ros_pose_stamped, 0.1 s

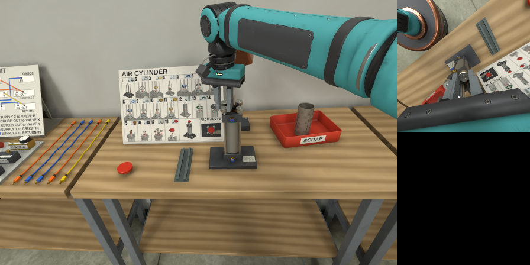R 561 168 226, 0 0 -100, 58 81 0, 23. Base. Camera -18 317 539, 83 -10 -56, -17 -98 -9
pose: {position: {x: 0.5615, y: 0.1680, z: 0.2262}, orientation: {x: 0.306, y: 0.952, z: 0.000, w: 0.001}}
gripper: {position: 0.0226}
base: {forward: 0.0000, left: 0.0000, turn_left: 0.000}

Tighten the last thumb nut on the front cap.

pose: {position: {x: 0.5638, y: 0.1701, z: 0.2262}, orientation: {x: 0.598, y: 0.802, z: -0.001, w: 0.001}}
gripper: {position: 0.0166}
